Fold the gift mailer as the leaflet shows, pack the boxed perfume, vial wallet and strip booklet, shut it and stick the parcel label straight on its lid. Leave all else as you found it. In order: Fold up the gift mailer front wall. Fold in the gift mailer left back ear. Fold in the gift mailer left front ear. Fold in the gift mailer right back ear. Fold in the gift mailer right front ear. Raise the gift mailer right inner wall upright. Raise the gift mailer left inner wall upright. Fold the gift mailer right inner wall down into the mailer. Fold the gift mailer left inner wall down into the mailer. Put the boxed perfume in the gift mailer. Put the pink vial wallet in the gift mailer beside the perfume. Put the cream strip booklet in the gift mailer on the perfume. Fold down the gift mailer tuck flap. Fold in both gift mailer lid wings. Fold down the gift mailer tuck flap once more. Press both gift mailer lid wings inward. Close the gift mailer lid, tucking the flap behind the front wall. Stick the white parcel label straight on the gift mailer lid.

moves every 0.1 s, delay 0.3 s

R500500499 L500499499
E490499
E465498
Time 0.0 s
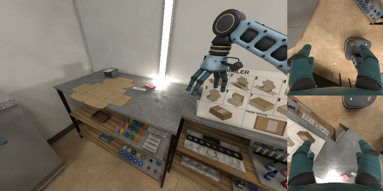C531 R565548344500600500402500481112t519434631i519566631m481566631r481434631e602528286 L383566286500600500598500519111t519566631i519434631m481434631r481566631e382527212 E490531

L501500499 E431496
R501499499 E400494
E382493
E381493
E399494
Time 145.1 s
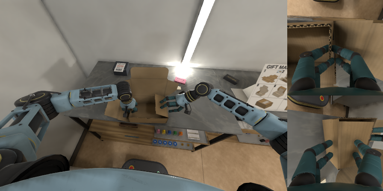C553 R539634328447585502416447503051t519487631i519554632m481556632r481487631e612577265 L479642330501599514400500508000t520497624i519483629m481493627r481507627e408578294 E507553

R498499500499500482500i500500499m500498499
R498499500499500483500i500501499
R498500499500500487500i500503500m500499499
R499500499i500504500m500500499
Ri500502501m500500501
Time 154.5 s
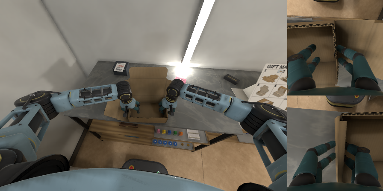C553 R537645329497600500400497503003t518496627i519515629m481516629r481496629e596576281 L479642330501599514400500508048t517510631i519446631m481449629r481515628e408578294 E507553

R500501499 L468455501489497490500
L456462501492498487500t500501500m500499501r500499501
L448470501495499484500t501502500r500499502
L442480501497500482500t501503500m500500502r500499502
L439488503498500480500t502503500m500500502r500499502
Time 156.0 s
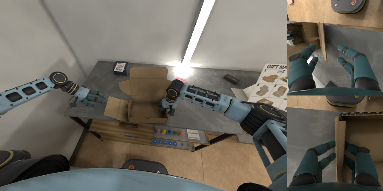C553 R537646329497600500400497503003t518496627i519515629m481516629r481496629e597576281 L428633333565576497424565502051t519514631i519446631m481446631r481514631e379561264 E507553

hold
hold
L501500499
hold
L502500499
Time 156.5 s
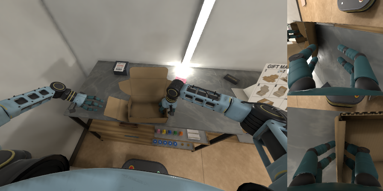C553 R537645329497600500400497503003t518496627i519515629m481516629r481497629e597576281 L426640333571570498430571503051t519514631i519446631m481445631r481514631e381565266 E507553

L508504497500499501500
L515508494500498500500
L519512494
L520512495
L519503496
L519493497500500499500
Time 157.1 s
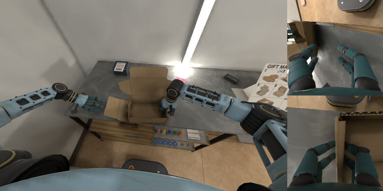C553 R537645329497600500400497503003t518496627i519515629m481516629r481497629e597576281 L429642332571570499430571502051t519514631i519446631m481445631r481514631e381566266 E507553

L519484499500500498500
Ri501477488m501477489r501527480 L520481499500500497500
L521482499500500497500
L523484498500500497500
L524487498500500497500
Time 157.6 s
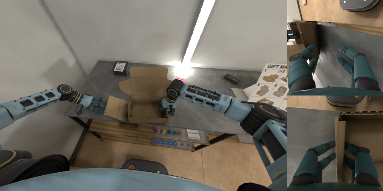C553 R537645329497600500400497503003t518496627i519515629m481516629r481497629e597576281 L436640331572569499431572501051t519514631i519446631m481445631r481514631e381566266 E507553

L525488498500500496500
L525489498500500496500
L525490498500500496500
L526491498
L525492498500500498500
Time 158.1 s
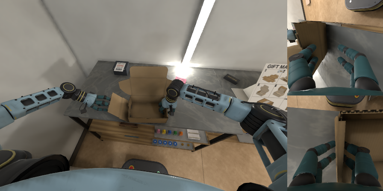C553 R537645329497600500400497503003t518496627i519515629m481516629r481497628e597576281 L446635331575566499434575501051t519514631i519446631m481445631r481514631e381566266 E507553

L519494498m500501500
L511496499
hold
hold
Li500499499m500499500
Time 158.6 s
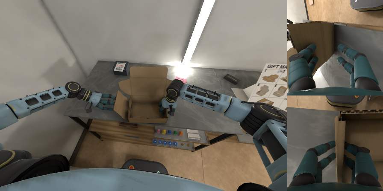C553 R537645329497600500400497503003t518496627i519515629m481516629r481497628e597576281 L453633331577564499436577501051t519514631i519446631m481446631r481514631e382567268 E507553

Li500498499
hold
Li500499500
hold
Ri501477488m501477489r501527480 L501499498
Ri501477488m501477489r501527480 Li500500501
Ri501477488m501477489r501527480
Ri501477488m501477489r501527480 L501499499i500501500
Ri501477488m501477489r501527480
Ri501477488m501477489r501527480
Ri501477488m501477489r501527480
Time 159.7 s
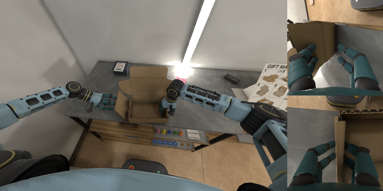C553 R537645329497600500400497503003t518496627i519515629m481516629r481497628e597576281 L453633331577564499436577501051t519514631i519446631m481446631r481514631e382567268 E507553

Ri501477488m501477489r501527480 L505498499500500499500i500499500
Ri501477488m501477489r501527480 L512497499
Ri501477488m501477489r501527480 L518496499
Ri501477489m501477490r501527480 L522495499500500499500
Ri501477489m501477490r501527480 L524495499
Ri501477488m501477489r501527480 L524496499501500499500
Ri501477488m501477489r501527480 L524496499
Ri501477488m501477489r501527480 L524497499500500498500
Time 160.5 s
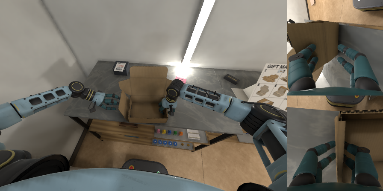C553 R537645329497600500400497503003t518496627i519515629m481516629r481497628e597576281 L459631331578563499437578501052t519514631i519445631m481446631r481514631e383568269 E507553

Ri501477488m501477489r501527480 L524498498
Ri501477488m501477489r501527480 L524499498
Ri501477488m501477489r501527480 L524501498
Rt499514492i501477488m502477489r501527480 L523504498e509506511
Ri501477489m502477489r501527480 L521506498501500502500
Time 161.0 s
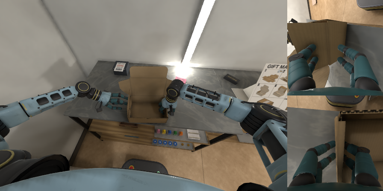C553 R537645329497600500400497503003t518496627i519515629m481516629r481497628e597576281 L469631331579561499439579501052t519514631i519446631m481446631r481514631e385571272 E507553

Ri502477489m502477489r501527480 L518507498501500506500m500498500
Ri501477489m502477489r501527480 L514506498501500510500m500497500
Ri501477489m502477489r501527480 L509503499500500514500
Ri501477489m501477489r501527480 L506501499500501517500i500500499
Ri501477489m501477489r501527480 L505500499500500518500
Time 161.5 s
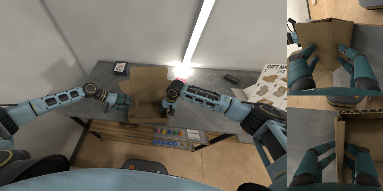C553 R537646329497600500400497503003t518496627i519515629m481516629r481497628e597576281 L476633331575566499434575501052t519514631i519446631m481445631r481514631e388573275 E507553

Ri501477489m501477489r501527480 L504500499501500519500m500501500
Ri501477489m501477489r501527480 L504500499501500519500i500499500m500502500
Ri501477489m501477489r501527480 L503499499501500519500m500504499
Ri501477489m501477489r501527480 L503499499501500520500
Ri501477489m501477489r501527480 L503499499501500520500
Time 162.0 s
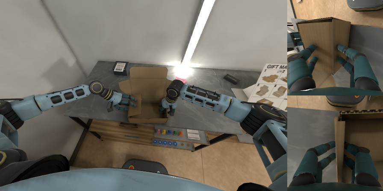C553 R537646329497600500400497503003t518496627i519515629m481516629r481497628e596576281 L477634330561580499420561501051t519514631i519446630m481444631r481514631e390571280 E507553

Ri501477489m501477489r501527480 L503500499501500520500
Ri501477489m501477489r501527480 L503500499501500519500
Ri501477489m501477489r501527480 L503500499501500519500i500501501m500501502
Ri501477489m501477489r501527480 L503501499501500519500i500502501m500504503e522496522
Ri501477489m501477489r501527480 L503502499501500519500m500505503
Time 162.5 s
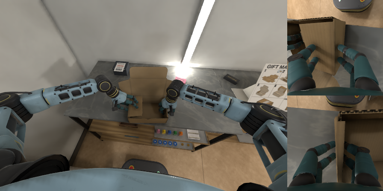C553 R537646329497600500400497503003t518496627i519515629m481516629r481497628e596576281 L478634330539592499408539502052t519514631i519445631m481447630r481514631e395570287 E507553

Ri501477489m501477489r501527480 L502506499500500518500i500502501m500503502
Ri501477489m501477489r501527480 L501513499500500516500m500499501
L501518499500500515500i500499500m500495500
L501522499501500514500m500491498
L502519499501500511500i500498499m500492497
